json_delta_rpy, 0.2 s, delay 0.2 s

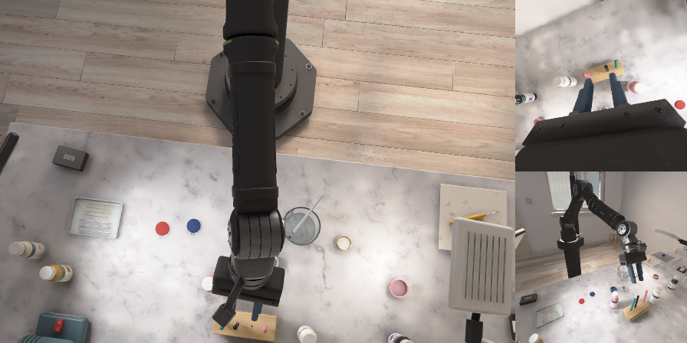R 537 651 182, 42 36 -83, 66 -76 1, 31. Camera 471 629 1007, -13 -19 -97, -79 61 -2

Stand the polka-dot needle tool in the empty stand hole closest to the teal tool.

{"arm": {"position": {"x": -3.1, "y": 1.5, "z": 7.4}, "grip": 0.88}}
